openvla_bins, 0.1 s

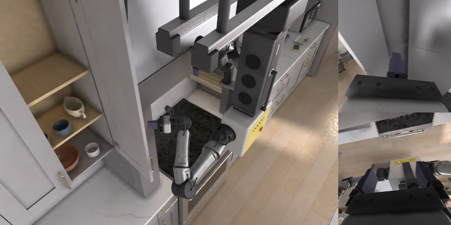R 192 -255 1567, 4 70 71, 65 -56 52, 94. L -97 64 1355, -100 4 -2, -4 -46 89, 0. Base. Camera 1892, -4 -70 -71

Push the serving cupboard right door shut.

128 128 128 128 128 128 255 116 124 131 133 117 123 0 128 128 128
